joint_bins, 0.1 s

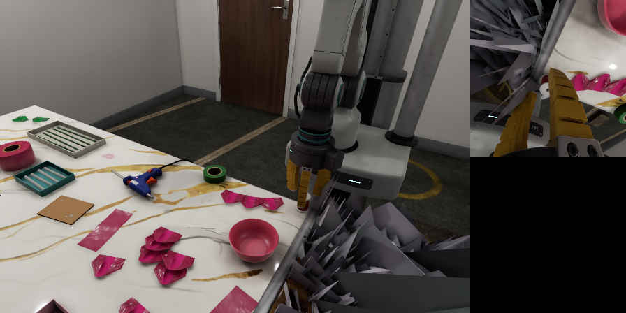R joints -4 19 142 19 -37, 322 19 42, 0 0 -100, 65 -76 0, 44. Torso joints 421. Camera 846 155 466, -72 -44 -53, -52 85 0

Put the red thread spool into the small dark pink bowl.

128 131 128 125 128 107 128
